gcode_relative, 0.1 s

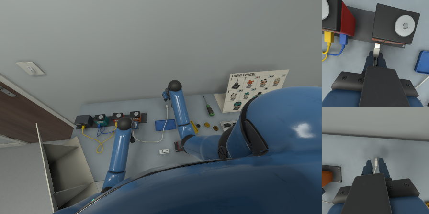R 568 -264 897, 36 0 -93, -1 -100 0, 23. L 470 32 833, 33 -9 -94, -27 -96 0, 14. Base. Head -22 56. Camera 96 -26 1580, 51 -20 -83, -37 -93 0

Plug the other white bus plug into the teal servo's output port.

T2 G91 G1 X2.4 Y-0.4 Z0.3 A0.0 B0.0 C0.0 S0.0
